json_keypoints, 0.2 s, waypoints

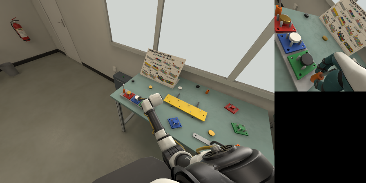R 504 -334 881, 1 -1 -100, 87 -50 2, 14, tips 15 32 124, 24 60 125, 6 61 125, -10 43 56, -22 42 51. Base. Head -22 45. Camera 67 -34 1558, 65 -26 -71, -37 -93 0
{"arm": {"points": [502.4, -332.1, 1001.4, 489.2, -325.3, 881.1, 518.9, -342.3, 881.8], "thumb": [14.5, 31.6, 123.9], "index": [23.7, 60.4, 125.5], "middle": [5.7, 61.3, 125.1], "ring": [-9.9, 43.1, 55.8], "little": [-22.0, 42.0, 51.0]}, "base": [0.0, 0.0, 0.000], "head": [-0.383, 0.786]}

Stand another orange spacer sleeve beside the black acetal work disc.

{"arm": {"points": [501.9, -332.6, 985.8, 494.9, -329.3, 865.6, 512.6, -339.5, 866.0], "thumb": [15.8, 42.7, 121.0], "index": [22.6, 54.7, 123.5], "middle": [5.6, 57.3, 124.0], "ring": [-9.9, 43.2, 55.4], "little": [-21.4, 41.4, 51.2]}, "base": [-0.1, 0.1, 0.000]}
